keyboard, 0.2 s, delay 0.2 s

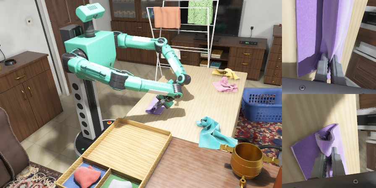R 45 848 1266, -62 72 32, -64 -69 33, 11. L 120 849 1428, -62 71 33, -63 -70 33, 7. Base. Camera 1668, -3 51 86, 100 7 0

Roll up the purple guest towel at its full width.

R> r3 s1 z16 L> d1 r1 z19
